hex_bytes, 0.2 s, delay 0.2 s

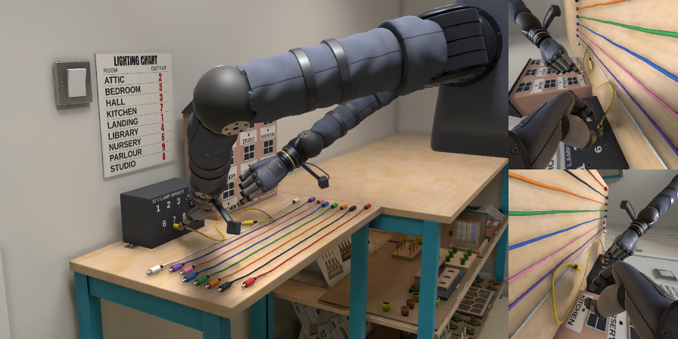R -31 367 1340, -72 63 28, -36 0 -93, 6, tips 15 32 124, 16 62 125, 6 44 74, -10 40 64, -21 40 58. L -152 372 1177, -65 64 41, -54 0 -84, 8, tips 15 -31 124, 15 -62 125, 6 -45 72, -10 -41 63, -21 -39 59. Base. Camera 1199, 0 21 98, 100 1 0

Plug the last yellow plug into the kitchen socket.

8598577E96F47F5713ED680080080080080080080080080080080080080080080080284878B7E180C803EC580080080080080080080080080080080E810800800800800800800
